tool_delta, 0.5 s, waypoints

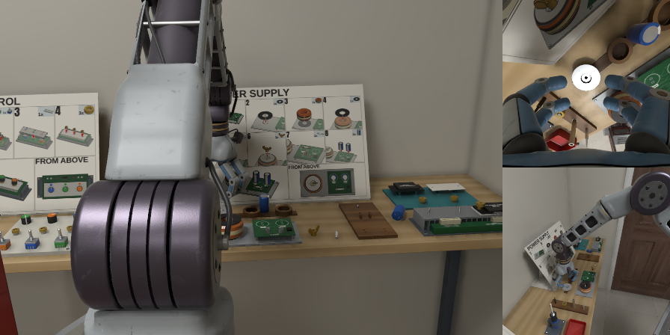R -86 418 1047, 0 100 0, 81 0 -59, 50, tips 19 -33 132, 18 33 132, -18 33 132, -18 -33 132. Base. Camera 476, -1 32 95, 100 2 0

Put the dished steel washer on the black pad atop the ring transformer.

R499500548500500501501t500500500i500500500m500500500r500500500 B500500500
